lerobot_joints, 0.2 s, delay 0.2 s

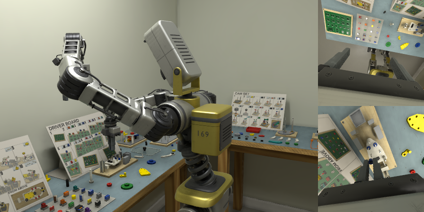R joints 90 19 -102 62 -84 79 146, 558 -123 113, -1 0 -100, -97 22 1, 12. L joints 134 44 -97 86 -58 115 -133, 403 236 463, 0 0 -100, 0 -100 0, 110. Torso joints 448. Base. Camera -470 1035 629, 52 -83 -19, -85 -52 -2
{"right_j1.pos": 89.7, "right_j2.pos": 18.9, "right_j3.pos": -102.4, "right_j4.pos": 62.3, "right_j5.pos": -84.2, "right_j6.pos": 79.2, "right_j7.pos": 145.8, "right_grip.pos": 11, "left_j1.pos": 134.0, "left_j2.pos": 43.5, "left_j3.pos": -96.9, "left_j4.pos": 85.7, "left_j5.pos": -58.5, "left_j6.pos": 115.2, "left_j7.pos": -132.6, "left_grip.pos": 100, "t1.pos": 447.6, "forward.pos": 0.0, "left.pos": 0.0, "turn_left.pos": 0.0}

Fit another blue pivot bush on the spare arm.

{"right_j1.pos": 87.7, "right_j2.pos": 17.8, "right_j3.pos": -102.9, "right_j4.pos": 60.6, "right_j5.pos": -85.0, "right_j6.pos": 77.4, "right_j7.pos": 146.1, "right_grip.pos": 0, "left_j1.pos": 134.0, "left_j2.pos": 43.5, "left_j3.pos": -96.9, "left_j4.pos": 85.7, "left_j5.pos": -58.5, "left_j6.pos": 115.2, "left_j7.pos": -132.6, "left_grip.pos": 100, "t1.pos": 447.7, "forward.pos": 0.0, "left.pos": 0.0, "turn_left.pos": 0.0}
